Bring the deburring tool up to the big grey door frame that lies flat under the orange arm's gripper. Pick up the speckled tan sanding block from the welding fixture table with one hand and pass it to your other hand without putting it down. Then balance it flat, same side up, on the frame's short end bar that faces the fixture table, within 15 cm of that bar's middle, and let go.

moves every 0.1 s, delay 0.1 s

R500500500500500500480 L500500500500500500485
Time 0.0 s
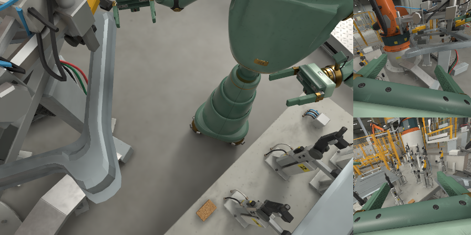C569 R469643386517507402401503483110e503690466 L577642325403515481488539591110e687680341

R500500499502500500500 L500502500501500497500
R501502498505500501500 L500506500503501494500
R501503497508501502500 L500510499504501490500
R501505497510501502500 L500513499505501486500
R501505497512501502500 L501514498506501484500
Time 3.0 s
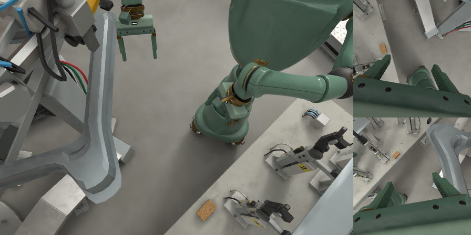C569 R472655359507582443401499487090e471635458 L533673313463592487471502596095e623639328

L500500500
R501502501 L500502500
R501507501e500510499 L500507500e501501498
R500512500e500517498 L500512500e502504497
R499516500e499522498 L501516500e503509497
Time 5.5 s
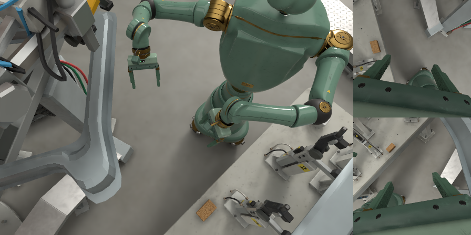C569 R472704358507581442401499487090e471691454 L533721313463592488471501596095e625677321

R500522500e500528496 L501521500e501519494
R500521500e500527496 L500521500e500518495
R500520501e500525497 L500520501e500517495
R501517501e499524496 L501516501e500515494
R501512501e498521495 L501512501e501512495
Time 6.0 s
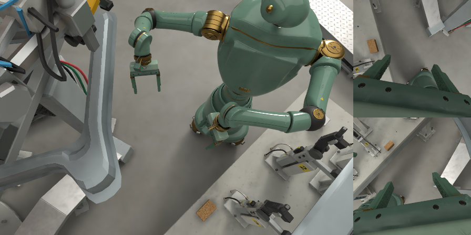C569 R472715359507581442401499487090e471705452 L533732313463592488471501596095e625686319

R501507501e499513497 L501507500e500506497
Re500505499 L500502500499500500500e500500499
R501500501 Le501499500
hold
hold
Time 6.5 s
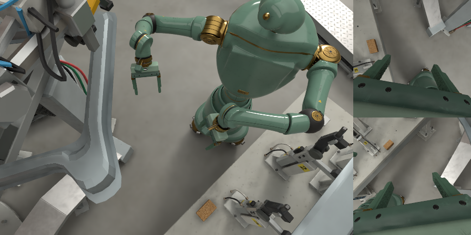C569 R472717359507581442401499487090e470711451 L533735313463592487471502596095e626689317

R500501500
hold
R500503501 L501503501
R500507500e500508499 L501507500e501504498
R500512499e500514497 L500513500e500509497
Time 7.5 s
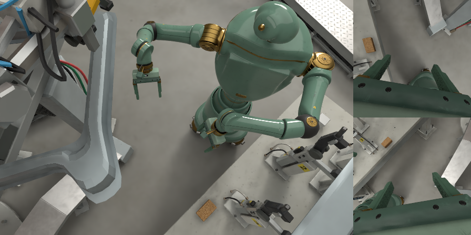C569 R472730358507582443401499487090e470723450 L533747313463592488471501596095e626697314

R500521500e500525497 L500522500e499520493
R501521500e500525497 L501521501e499520493
R501520500e500524497 L501520500e499520493
R500520500e500524498 L500520500e499519493
R500520500e500524497 L500520500e498520493
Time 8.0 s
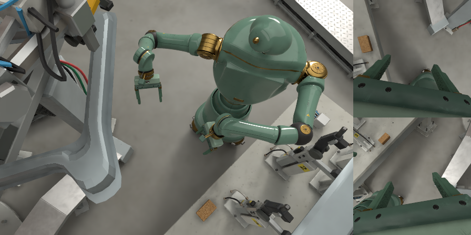C569 R472741358507582443401499487090e471736448 L533759313463592488471501596095e625708311

R500520500e500524497 L500519500e499519493
R500519500e500523497 L500519500e499519492
R501520500e500524497 L501521501e498520492
R501522500e501525497 L500522500e498521492
R500521500e501524497 L500520500e498520492
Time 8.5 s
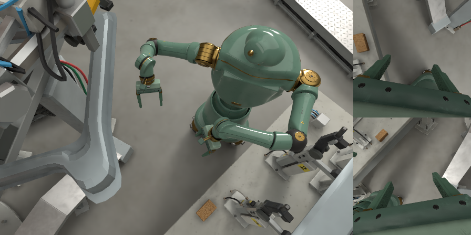C569 R472752358507582443401499487090e471749447 L533770313463592488471501596095e625719307

R500519501e500523497 L500519501e498519492
R500519500e500524497 L501519501e498520491
R501522500e501526497 L501522500e498522491
R501522500e501525497 L500521500e498521491
R500520501e501524497 L500520501e497520491
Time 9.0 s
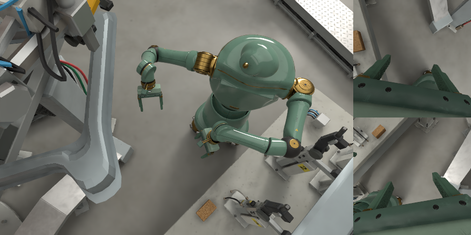C569 R472764358507582443401499487090e471763445 L533781313463592488471501596095e624730302

R500521501e501525497 L500520501e497520491
R501522500e502525498 L500521501e497521491
R501519500e501523498 L501519500e497519491
R501518501e501522498 L501518501e497518491
R501517501e501522498 L501517501e497518491
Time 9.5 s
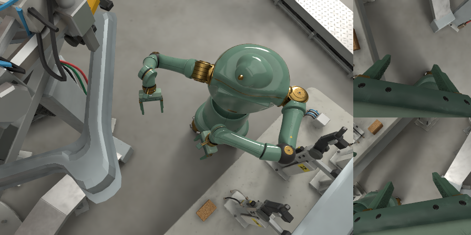C569 R472775358507582443401499487090e472776444 L533792313463592488471501596095e622740297

R500514501499500500500e500520497 L500514501e497516492
R500509501e500514498 L500508501e497510494
R501504501
hold
hold
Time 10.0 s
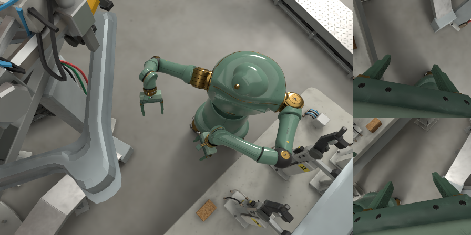C569 R472780358507581442401499487090e472784443 L533797313463592488471501596095e621747294

hold
hold
R500500501 L501501499500500500497
L503506488500498498500
L505512475501495495507
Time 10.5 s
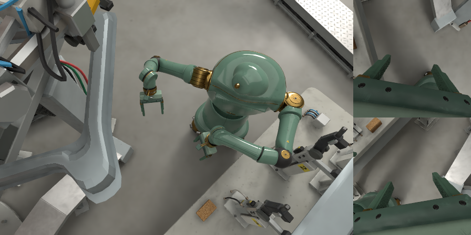C569 R472780359507582442401499487090e472784443 L533797313463592488471501596092e621747294

L506517463502493495500
L505518456502493496500
L505518450501492497500
L504518448501492498500
L504518448501491500500
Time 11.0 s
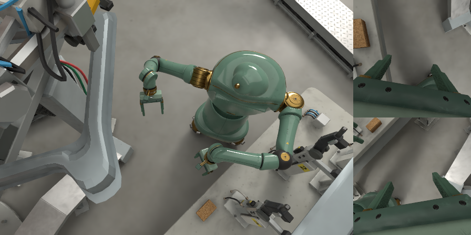C569 R472780359507582443401499487090e472784443 L536806290472595487459500591092e623751292

L505518448500491501500
L507518448499491501500
L509519448499491501500
L513520449499490499500
L518520452498490497500
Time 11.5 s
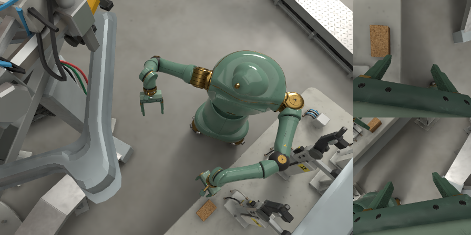C569 R472780359507582443401499487090e472784443 L540817263474595484445499583092e623758292

L521519460499490495500
L523518467500491494500
L522515476501493494500
L518511484501495495500
L510505492500497497500
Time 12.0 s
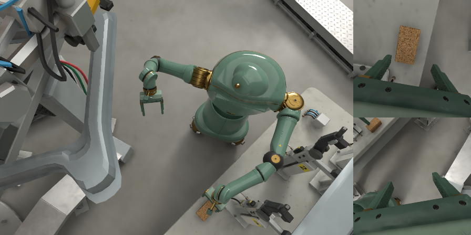C569 R472780359507582443401499487090e472784443 L551826244486597482433504574092e619763294

L503502498
L501500500
L501499500500500500500
L500499500
hold
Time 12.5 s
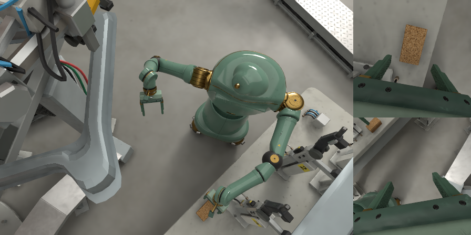C569 R472780359507582443401499487090e472784443 L553827243488598482432505573092e619764294

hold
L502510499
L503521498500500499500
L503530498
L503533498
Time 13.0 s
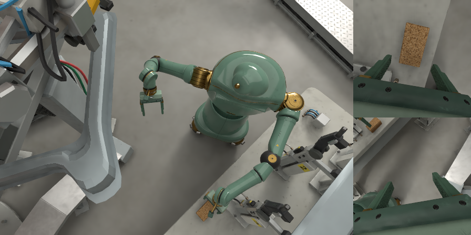C569 R472780359507582443401499487090e472784443 L553833242489598482432506573092e617767295

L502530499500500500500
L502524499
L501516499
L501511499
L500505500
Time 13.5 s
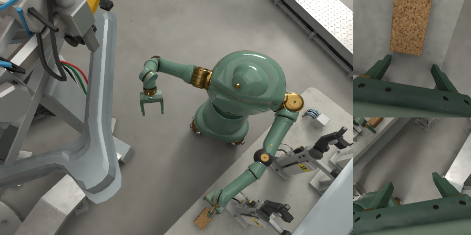C569 R472780359507582443401499487090e472784443 L554846242489598482432505573092e612775299

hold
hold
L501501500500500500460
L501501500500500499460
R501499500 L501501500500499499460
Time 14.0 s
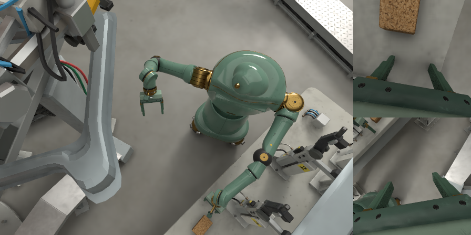C569 R472780359507582443401499487090e472784443 L554847242488598482432505573062e612776299

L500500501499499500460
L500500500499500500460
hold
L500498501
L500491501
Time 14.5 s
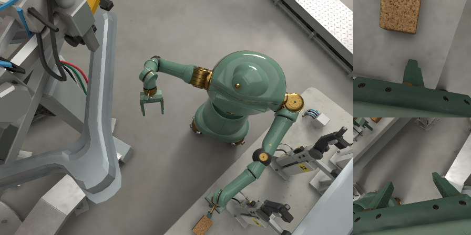C569 R472780359507582443401499487090e472784443 L554847242489598482431506573000e611776300

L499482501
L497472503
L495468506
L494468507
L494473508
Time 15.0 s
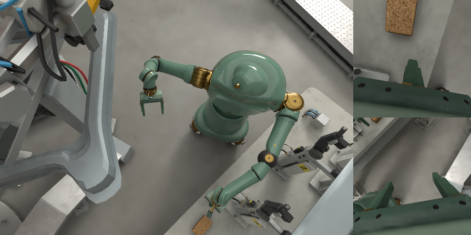C569 R472780359507582443401499487090e472784443 L552836243489598482432506573000e615770296

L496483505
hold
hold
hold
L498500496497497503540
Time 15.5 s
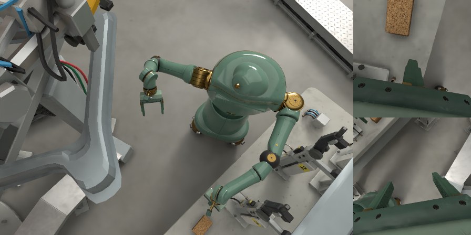C569 R472780359507582443401499487090e472784443 L551830245489598482431506573000e616765295

L496502491493494505540
L494503487491492507540
L493503483489490508540
L493504481487489509540
L494505481486489510537
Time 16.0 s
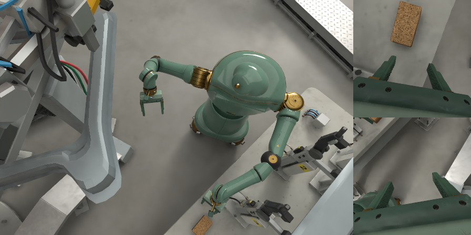C569 R472780359507582443401499487090e472784443 L548831238483592466422508561083e618767295

L495505480487489510500
L495504479487489510500
L496505480487490509500
L497504481488491508500
L499504484490493506500
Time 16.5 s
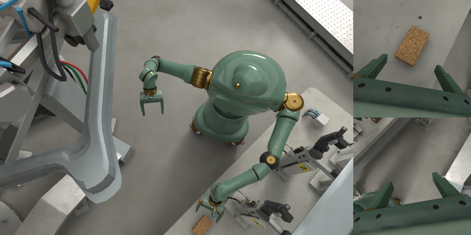C569 R472780359507582443401499487090e472784443 L546834227477578442410506543110e619773295

L500503488492495505500
L500502494495497503500
hold
hold
L500499500
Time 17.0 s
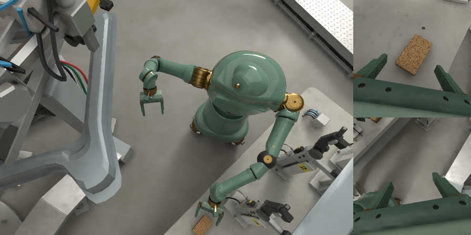C569 R472780359507582443401499487090e472784443 L545836223477571433407504536110e617776297

hold
hold
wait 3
L501498501
hold
hold
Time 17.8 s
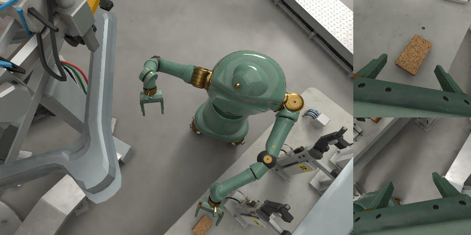C569 R472780359507582443401499487090e472784443 L545835223477571433407504536110e617776297

hold
L499505497498500500500
L498512494496500501500e488506508
L497517493495500501500e484511512
L497516492495499501500e481516516
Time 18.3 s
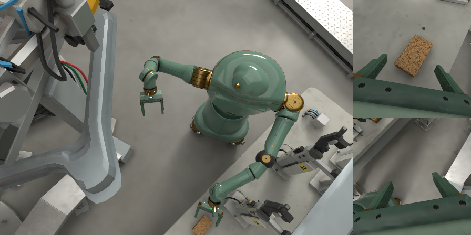C569 R472780359507582443401499487090e472784443 L545838222477569432407505536110e615778298

L498516494497499501500e480517519
L499513497499500501490
L497507502500502501500
L494503505501503501486
L493501506501503502500
